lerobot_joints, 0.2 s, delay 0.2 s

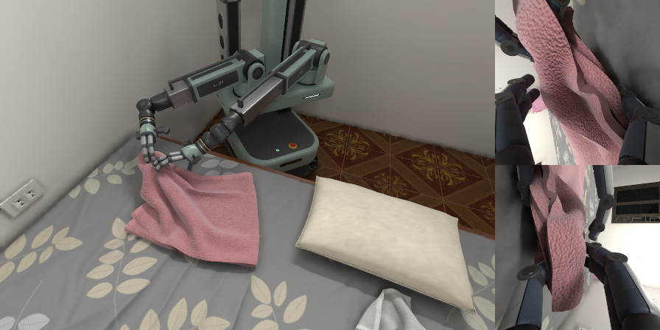R joints 84 81 70 74 -74 -94, 333 -684 115, 94 -13 -31, 30 -5 95, 8, tips 0 -18 147, 12 7 148, -12 7 148. L joints -62 83 251 -138 29 131, 387 -634 71, 10 -88 -46, -5 46 -89, 112, tips 0 62 146, 12 -69 145, -12 -65 146. Torso joints 193. Camera 1068 -612 775, -63 28 -73, 39 92 1
{"right_j1.pos": 83.7, "right_j2.pos": 81.0, "right_j3.pos": 70.4, "right_j4.pos": 74.0, "right_j5.pos": -73.8, "right_j6.pos": -94.3, "right_grip.pos": 6, "right_thumb_x.pos": 0.0, "right_thumb_y.pos": -17.8, "right_thumb_z.pos": 146.9, "right_index_x.pos": 11.5, "right_index_y.pos": 7.1, "right_index_z.pos": 148.0, "right_middle_x.pos": -11.5, "right_middle_y.pos": 6.9, "right_middle_z.pos": 147.6, "left_j1.pos": -62.1, "left_j2.pos": 82.9, "left_j3.pos": 251.0, "left_j4.pos": -137.7, "left_j5.pos": 28.6, "left_j6.pos": 131.2, "left_grip.pos": 89, "left_thumb_x.pos": 0.0, "left_thumb_y.pos": 61.8, "left_thumb_z.pos": 145.8, "left_index_x.pos": 11.5, "left_index_y.pos": -69.4, "left_index_z.pos": 145.5, "left_middle_x.pos": -11.5, "left_middle_y.pos": -65.0, "left_middle_z.pos": 145.9, "t1.pos": 193.0}

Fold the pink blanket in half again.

{"right_j1.pos": 85.7, "right_j2.pos": 80.7, "right_j3.pos": 69.5, "right_j4.pos": 73.7, "right_j5.pos": -76.6, "right_j6.pos": -95.9, "right_grip.pos": 0, "right_thumb_x.pos": 0.0, "right_thumb_y.pos": -2.9, "right_thumb_z.pos": 141.1, "right_index_x.pos": 11.5, "right_index_y.pos": -3.4, "right_index_z.pos": 143.4, "right_middle_x.pos": -11.5, "right_middle_y.pos": -4.4, "right_middle_z.pos": 142.9, "left_j1.pos": -62.1, "left_j2.pos": 83.0, "left_j3.pos": 253.0, "left_j4.pos": -138.0, "left_j5.pos": 28.7, "left_j6.pos": 131.5, "left_grip.pos": 85, "left_thumb_x.pos": 0.0, "left_thumb_y.pos": 62.5, "left_thumb_z.pos": 145.7, "left_index_x.pos": 11.5, "left_index_y.pos": -61.2, "left_index_z.pos": 146.9, "left_middle_x.pos": -11.5, "left_middle_y.pos": -61.3, "left_middle_z.pos": 146.9, "t1.pos": 193.0}
